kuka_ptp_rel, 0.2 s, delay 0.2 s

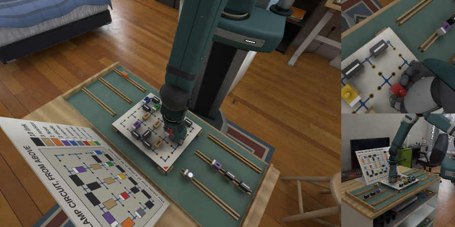R joints 2 52 102 26 -84, 518 -50 63, -9 -60 -80, 12 79 -60, 11, tips 18 50 120, 23 75 99, 5 76 103. Torso joints 716. Base. Camera 785 68 599, -53 -20 -83, -43 90 5

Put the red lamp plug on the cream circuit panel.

GRIP(26.4)
SET_thumb({thumb_x -1.0, thumb_y -5.5, thumb_z 1.7})
